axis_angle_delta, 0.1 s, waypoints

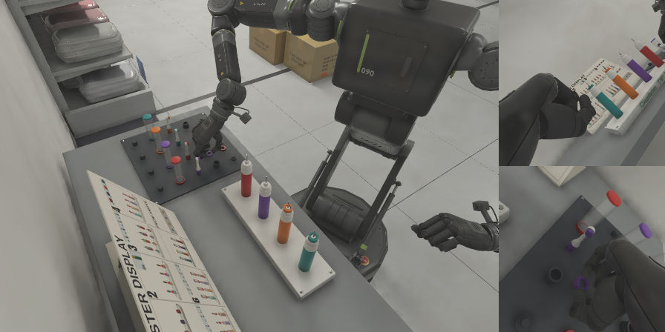R 387 -380 20, 0 0 -100, 96 -29 0, 8, tips 17 31 106, 18 62 108, 6 45 64, -10 42 57, -21 41 52. L 387 249 118, 55 -57 -61, -25 59 -77, 0, tips 35 -65 102, 21 -42 64, 6 -40 64, -10 -38 59, -22 -37 55. Base. Camera 916 159 741, -57 -40 -72, -59 80 2

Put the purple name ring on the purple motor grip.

right position: 0.0 0.1 1.0; rotation: -0.04 0.50 -0.86 0.9; gripper: 0.3; thumb: 0.0 0.2 -0.1; index: 0.0 -0.4 -0.2; middle: 0.0 0.0 0.0; ring: 0.0 0.0 0.0; little: 0.0 0.0 0.0
left position: 0.0 0.0 0.0; rotation: -0.14 0.95 0.29 0.6; thumb: 0.0 0.0 -0.1; middle: 0.0 0.0 0.0; ring: 0.0 0.0 0.0; little: 0.0 0.0 0.0
base: 0.0 0.0 0.0
